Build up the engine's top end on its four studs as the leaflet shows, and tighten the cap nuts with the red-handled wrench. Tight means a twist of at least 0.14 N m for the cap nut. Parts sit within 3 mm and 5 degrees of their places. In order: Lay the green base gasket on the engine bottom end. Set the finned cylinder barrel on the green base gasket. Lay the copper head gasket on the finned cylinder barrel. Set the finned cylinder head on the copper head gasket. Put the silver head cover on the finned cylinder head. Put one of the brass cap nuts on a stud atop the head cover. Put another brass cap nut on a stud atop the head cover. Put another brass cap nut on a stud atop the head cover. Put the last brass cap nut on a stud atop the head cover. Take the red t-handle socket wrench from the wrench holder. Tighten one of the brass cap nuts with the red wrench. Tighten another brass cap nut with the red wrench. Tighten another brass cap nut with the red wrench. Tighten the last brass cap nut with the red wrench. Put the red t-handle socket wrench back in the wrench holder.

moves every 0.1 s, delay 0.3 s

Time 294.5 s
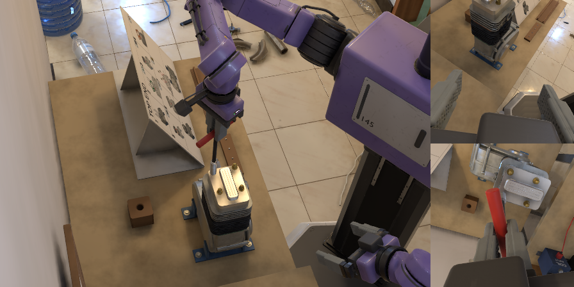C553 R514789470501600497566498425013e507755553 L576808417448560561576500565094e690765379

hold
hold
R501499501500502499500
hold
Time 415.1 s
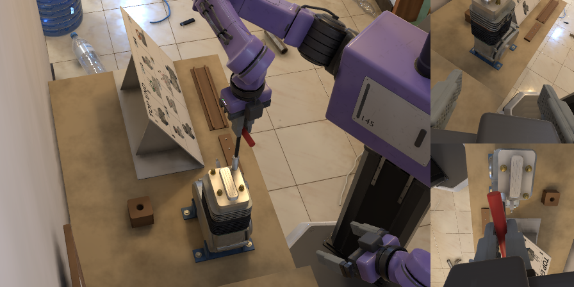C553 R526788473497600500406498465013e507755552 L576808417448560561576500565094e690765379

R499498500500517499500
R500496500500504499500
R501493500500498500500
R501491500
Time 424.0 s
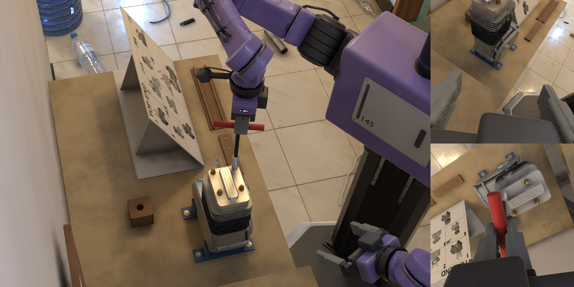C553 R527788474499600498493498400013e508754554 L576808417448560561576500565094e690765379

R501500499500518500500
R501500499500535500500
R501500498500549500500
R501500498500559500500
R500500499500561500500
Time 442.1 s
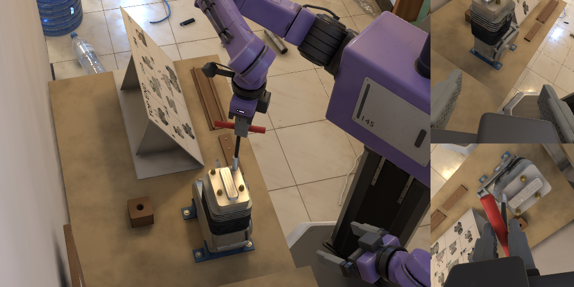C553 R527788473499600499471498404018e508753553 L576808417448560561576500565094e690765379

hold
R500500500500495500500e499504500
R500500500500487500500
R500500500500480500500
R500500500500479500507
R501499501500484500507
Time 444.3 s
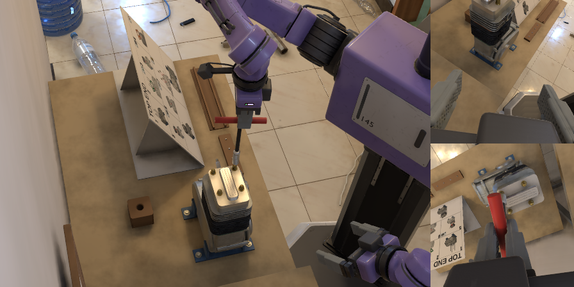C553 R528782471500600498510498401013e509750551 L576808417448560561576500565094e690765379

R506499480499476500500
R504499486499474500500
R502500493499464500500
R500500497500452500500
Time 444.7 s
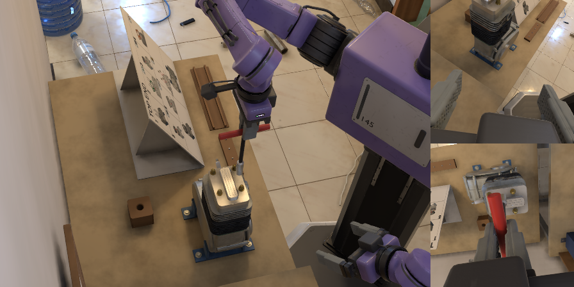C553 R530782463500600498537498407013e508746543 L576808417448560561576500565094e690765379

R500500499500443500500
R500500500500441500500
R500502500500450500500
R500505501500462500500
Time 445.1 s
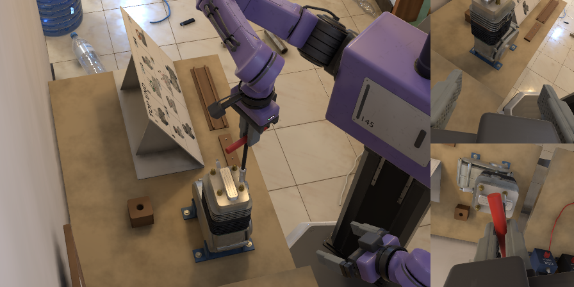C553 R531782462501600498577498437013e508744542 L576808417448560561576500565094e690765379

R500507501500472500500
R500508501500477500500
R500506500500484500500
hold
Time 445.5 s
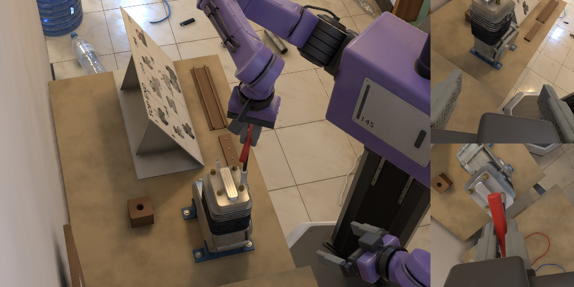C553 R532783462502600499598498482013e509744542 L576808417448560561576500565094e690765379

R500501500
hold
hold
R499499499
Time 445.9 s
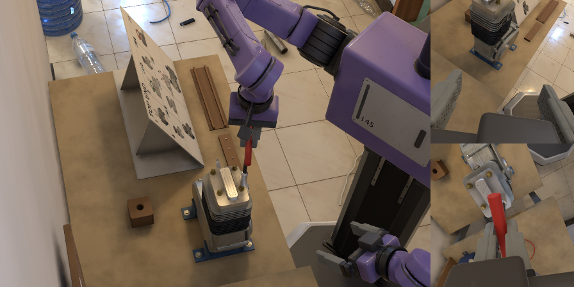C553 R532785462502600500600498496013e509744542 L576808417448560561576500565094e690765379

R498499498
R498500497
R499501497
hold
hold
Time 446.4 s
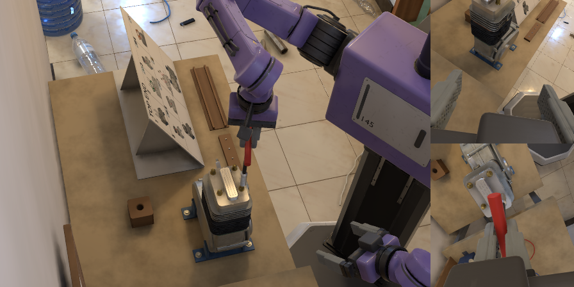C553 R531785462502600500600498496013e508744542 L576808417448560561576500565094e690765379

hold
R500500500
R501501500500499500500
R501502500
R501502499
R500503499
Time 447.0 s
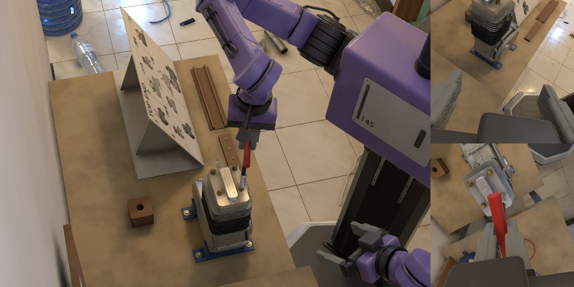C553 R531785461502600500600498496013e508744542 L576808417448560561576500565094e690765379

R500504500
R499506501
R499507501
hold
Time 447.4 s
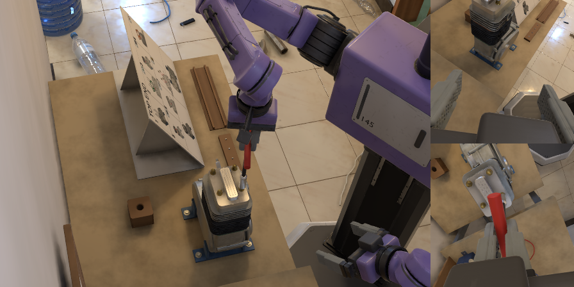C553 R531786461502600500600498497013e508745541 L576808417448560561576500565094e690765379

hold
hold
hold
R501499500500508500507e498504499
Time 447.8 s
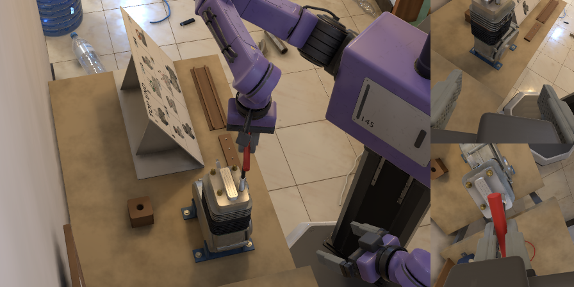C553 R531789461502600500600498497013e508746542 L576808417448560561576500565094e690765379

R502499500500516500500
R502499500500522500500
R502500500500522500500
R502500500500516500500
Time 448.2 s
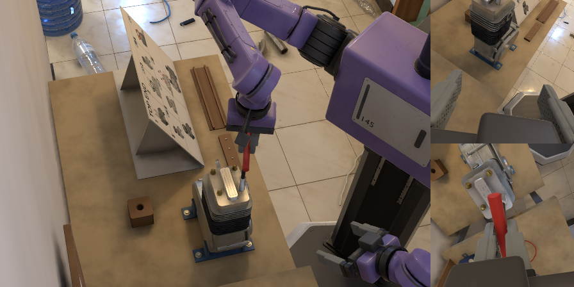C553 R531788461502600499599498490013e508746541 L576808417448560561576500565094e690765379

R501500500500511500507
hold
R501500500500504500507
hold
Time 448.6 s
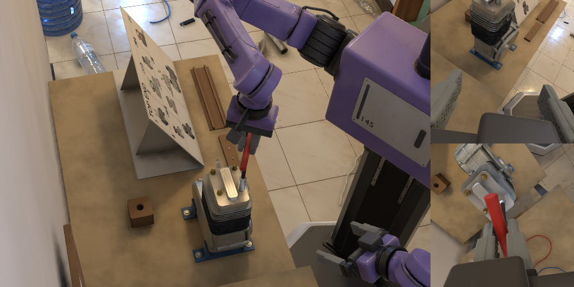C553 R531788461502600499596498472015e507747541 L576808417448560561576500565094e690765379

hold
R501499500500497500500
R501499500500491500500
R500499500500486500500
R500499500500485500500
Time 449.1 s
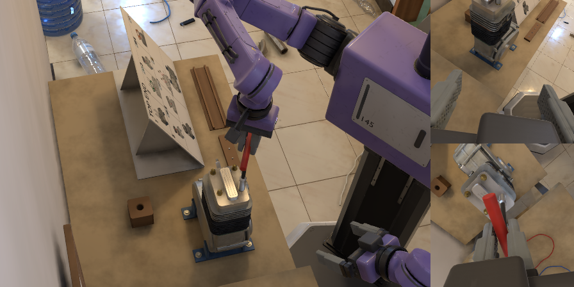C553 R531788461502600499596498471016e507747541 L576808417448560561576500565094e690765379

R500499500500489500507
R500497500
R500493500
R501488500499499500507
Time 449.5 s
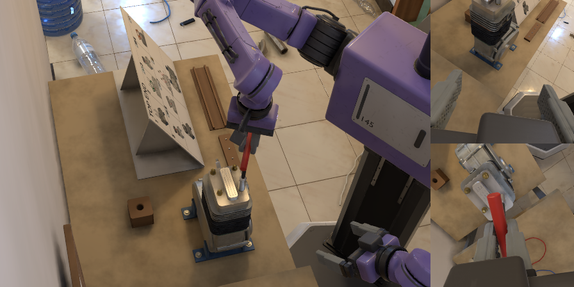C553 R532788461502600499599498486014e508746541 L576808417448560561576500565094e690765379

R501481500
R502477500
R502482500
R502490500
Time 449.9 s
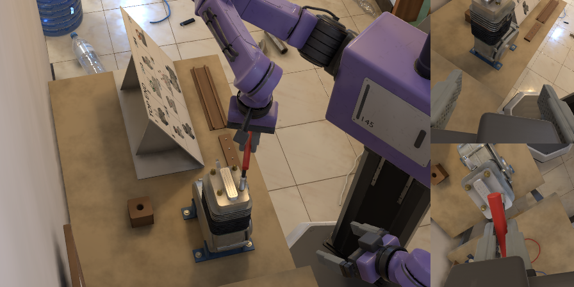C553 R532786461502600499599498489013e508745541 L576808417448560561576500565094e690765379

hold
hold
hold
R493498501500498500492
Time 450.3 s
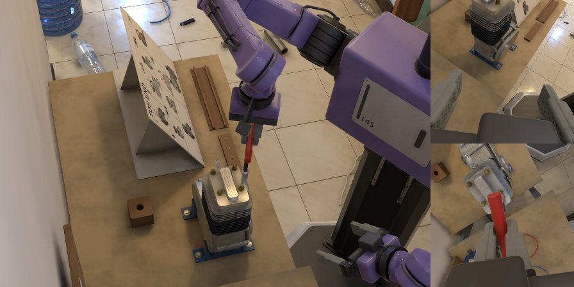C553 R532781461502600499599498489013e509743541 L577808417448560561576500565094e690765379

R484496503500495500500
R470494506500490500500
R459493509500486500500
R451496512500484500500
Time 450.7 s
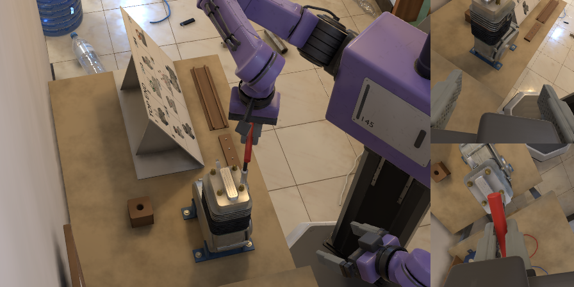C553 R530780461502600499600498492013e509743542 L577808417448560561576500565094e690765379

R449500514500483500500
R447504516500483501500
R446508518500483501500
R446511519500484501500
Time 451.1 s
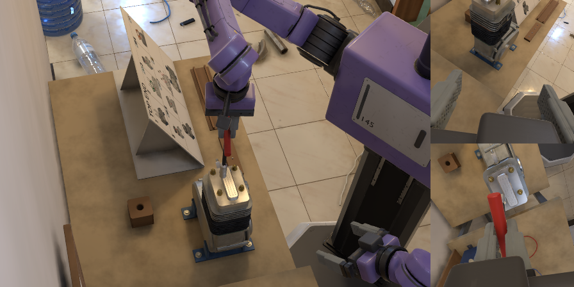C553 R516779465503600499600497509013e509745546 L576808417448560561576500565094e690765379

R447515519501485500500
R451521518501486500500
R456528517500487501500
R463535517500488501500
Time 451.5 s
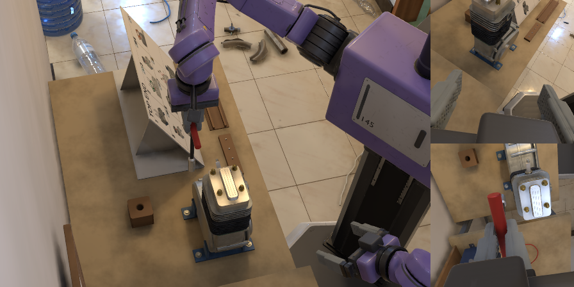C553 R498782470503600500596497528013e509748551 L576808417448560561576500565094e690765379

R468540516500489501500
R471544515500491500500
R471546513500492500500
R473549513500493500500
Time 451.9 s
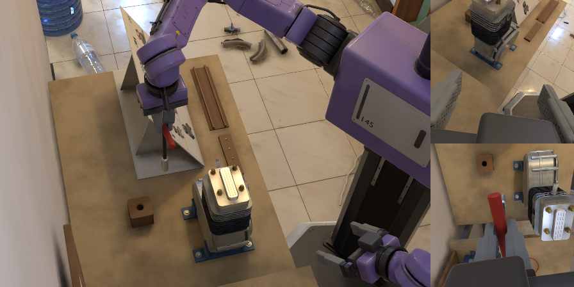C553 R484793476503600500591497541013e509753554 L576808417448560561576500565094e690765379

R476550512500494500500
R482551511500496501500
R487552509500497501500
R490554507
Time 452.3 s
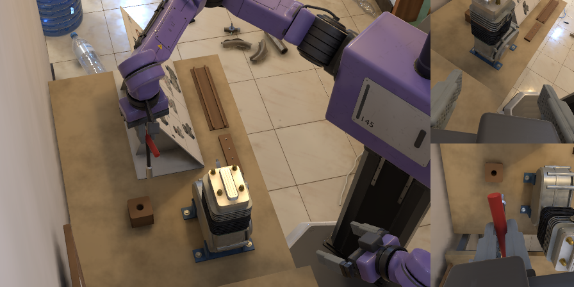C553 R474810480503600501587497549013e508759556 L576808417448560561576500565094e690765379

R493556506
R494555505
R496551503
R497541502
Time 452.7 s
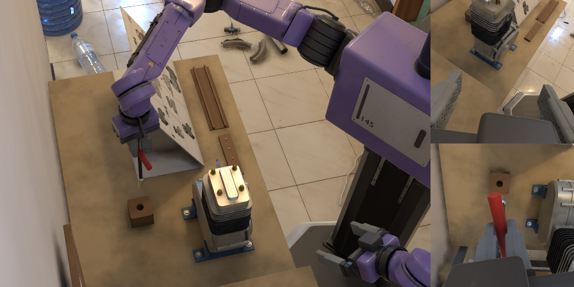C553 R470828483502600501586498552013e507763556 L576808417448560561576500565094e690765379

R500529501
R501516500
hold
R501501499
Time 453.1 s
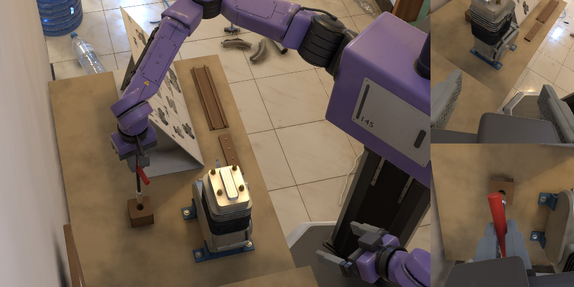C553 R469843484502600501586497552013e506766555 L576808417448560561576500565094e690765379

hold
hold
hold
R500501499
R500503498
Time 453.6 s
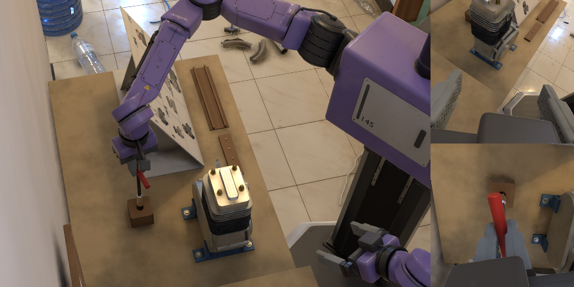C553 R469845484502600501586498552013e506767554 L576808417448560561576500565094e690765379

R501505498
R501506499
hold
R500502500
hold
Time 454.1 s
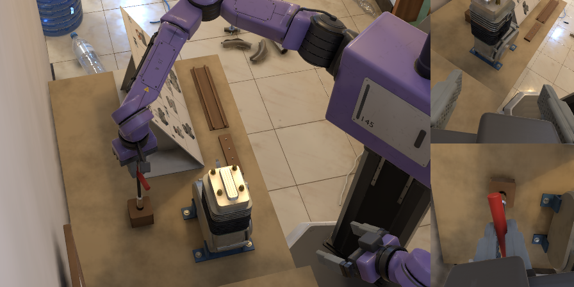C553 R469847483502600501586498552013e506767553 L576808417448560561576500565094e690765379

hold
R500501501
R499502501
R499504501
R499504500
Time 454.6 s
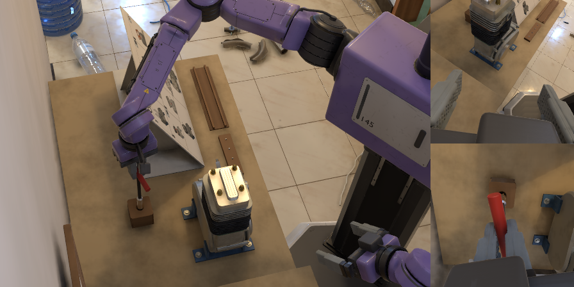C553 R469847483502600501586498552013e506767553 L576808417448560561576500565094e690765379

R500505500
R500506500
R500508500
R500511500
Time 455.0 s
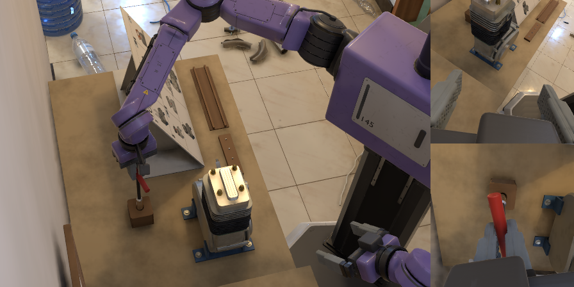C553 R469849483502600501586498551013e505767553 L576808417448560561576500565094e690765379

R501513500
R501514500
R501514500
R501513500
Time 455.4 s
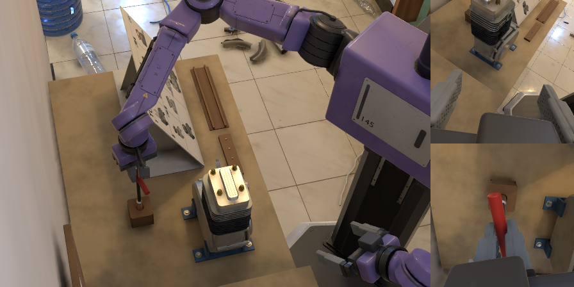C553 R469852483502600501586498551013e505767552 L576808417448560561576500565094e690765379

R501511500
R500508500
R501506500
R501504500
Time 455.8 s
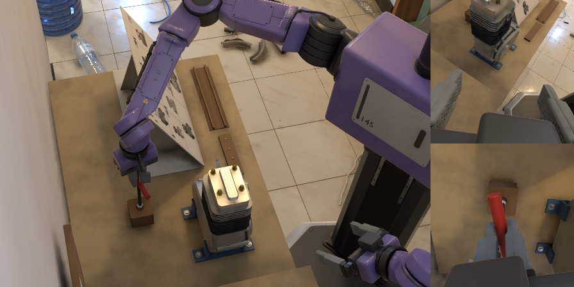C553 R469857483502600501586498551013e504769550 L576808417448560561576500565094e690765379

hold
hold
hold
R501501500500500499515
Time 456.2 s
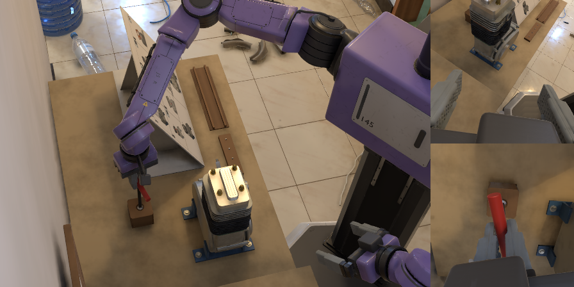C553 R469859483502600501586498551013e504769550 L576808417448560561576500565094e690765379

R501501500500500499513
hold
hold
R500500500500500500514
hold
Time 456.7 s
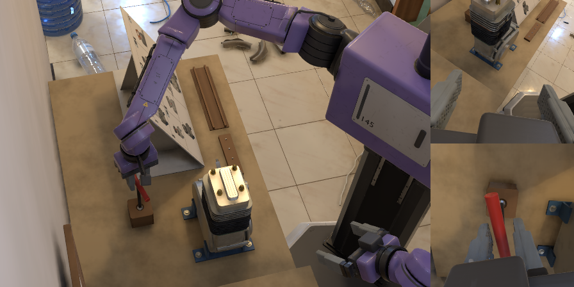C553 R469859483502600501586497551026e504769550 L576808417448560561576500565094e690765379

hold
hold
R500499500500500500508
hold
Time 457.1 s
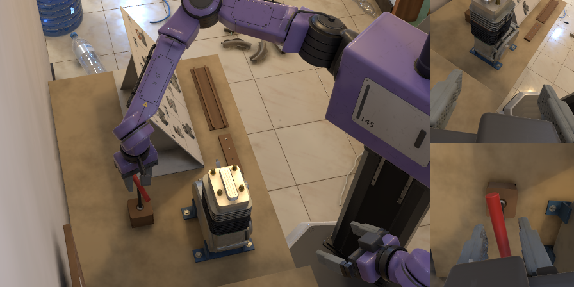C553 R469859483502600501586497551040e504769550 L576808417448560561576500565094e690765379

hold
R500500500
R500497500500500500504
R500492500
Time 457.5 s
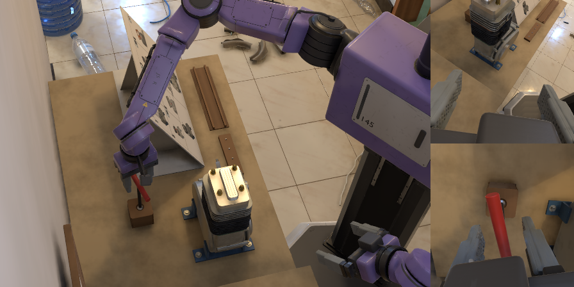C553 R469859483502600501586497551048e504769550 L576808417448560561576500565094e690765379

R501482500500500500509
R501471500
R500460499500500500509
R499453498
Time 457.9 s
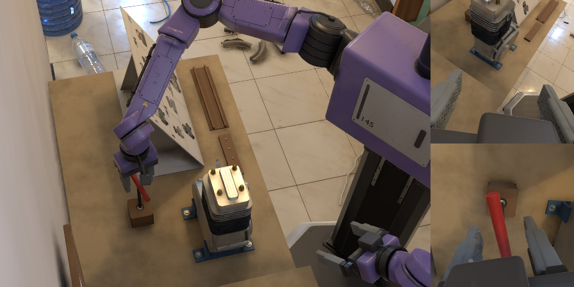C553 R469858483502600501586497551061e505769551 L576808417448560561576500565094e690765379

R499451498500500500509
R499450500
R500452501500500500509e504495508
R500453501
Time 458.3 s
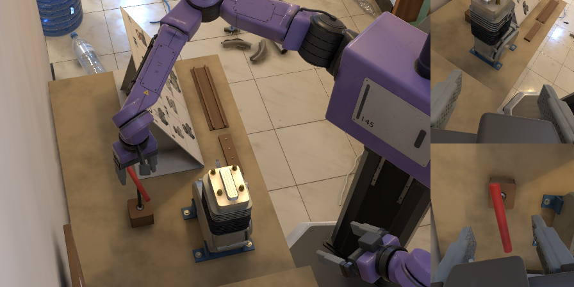C553 R469844483502600501586498552079e506766554 L576808417448560561576500565094e690765379

R500460500500500500506
R500470500
R500482500
R500491500
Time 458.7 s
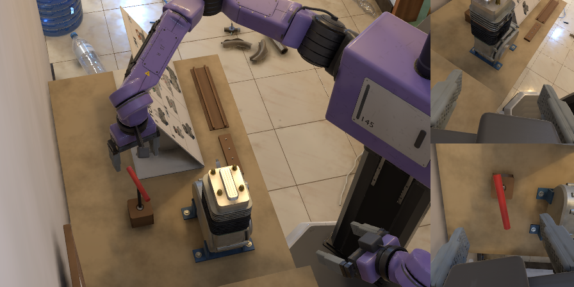C553 R469828483502600500586498552094e507764557 L576808417448560561576500565094e690765379

hold
hold
hold
hold
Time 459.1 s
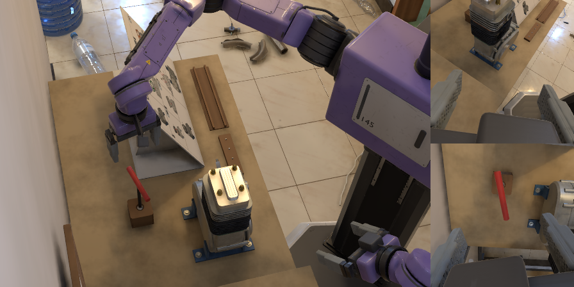C553 R469822483502600500586498551094e508763557 L576808417448560561576500565094e690765379

hold
hold
hold
hold
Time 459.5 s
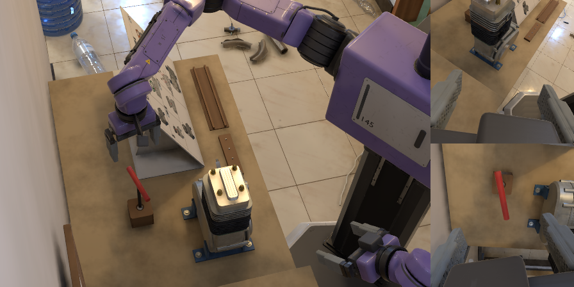C553 R469822483502600500586498551094e508763557 L576808417448560561576500565094e690765379

hold
hold
hold
hold
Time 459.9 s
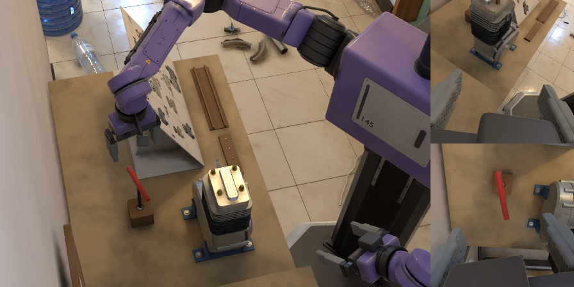C553 R469822483502600500586498551094e508763557 L576808417448560561576500565094e690765379

done
